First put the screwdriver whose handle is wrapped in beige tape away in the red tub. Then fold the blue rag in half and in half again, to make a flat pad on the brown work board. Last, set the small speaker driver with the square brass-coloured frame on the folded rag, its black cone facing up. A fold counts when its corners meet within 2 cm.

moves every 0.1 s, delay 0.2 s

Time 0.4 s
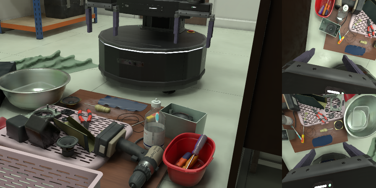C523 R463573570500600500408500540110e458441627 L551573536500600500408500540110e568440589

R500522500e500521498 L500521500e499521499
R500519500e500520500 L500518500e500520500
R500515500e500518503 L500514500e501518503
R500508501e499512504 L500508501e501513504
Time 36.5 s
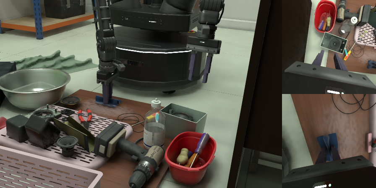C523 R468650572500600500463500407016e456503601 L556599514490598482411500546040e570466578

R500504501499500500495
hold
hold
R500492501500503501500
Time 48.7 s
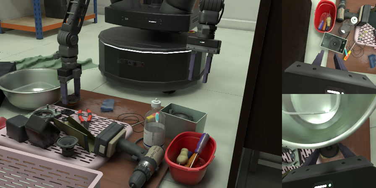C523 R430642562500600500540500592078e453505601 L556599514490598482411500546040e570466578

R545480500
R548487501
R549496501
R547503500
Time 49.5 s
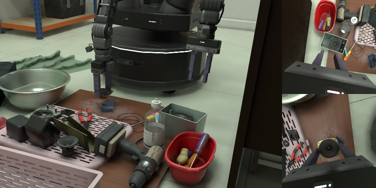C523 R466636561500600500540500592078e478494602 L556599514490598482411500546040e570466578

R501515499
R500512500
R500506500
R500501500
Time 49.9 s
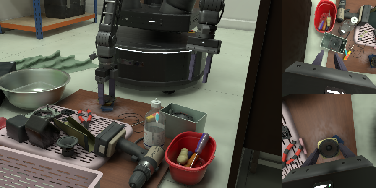C523 R468644561500600500540500592078e480501601 L556599514490598482411500546040e570466578

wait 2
R499500501500500500520
hold
R500500500
hold
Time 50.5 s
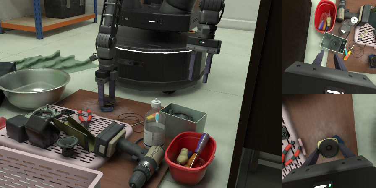C523 R468645561500600500540500592078e479502601 L556599514490598482411500546040e570466578

hold
hold
hold
hold
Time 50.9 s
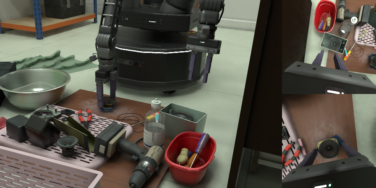C523 R468645561500600500540500592098e479502601 L556599514490598482411500546040e570466578

R500483500
R500466501
R500455504
R500452508
R500450513
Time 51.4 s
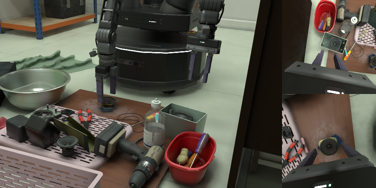C523 R468638561500600499540501592098e480496602 L556599514490598482411500546040e570466578

R500454516
R500472511
hold
hold
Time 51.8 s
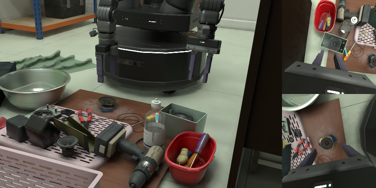C523 R469617567500600499540501592098e481477610 L556599514490598482411500546040e570466578

hold
R499499501
hold
hold
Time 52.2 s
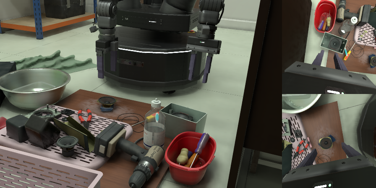C523 R469615567500600500540500592098e482475611 L556599514490598482411500546040e570466578

hold
hold
hold
hold
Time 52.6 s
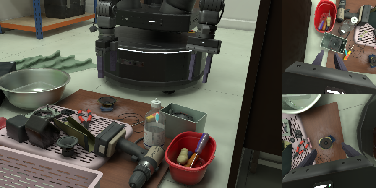C523 R468614568500600500540500592098e482475611 L556599514490598482411500546040e570466578

hold
hold
hold
hold
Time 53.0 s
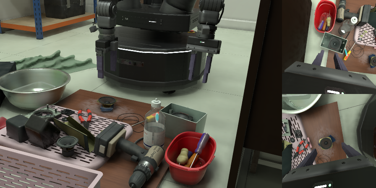C523 R468614568500600500540500592098e482475611 L556599514490598482411500546040e570466578

done
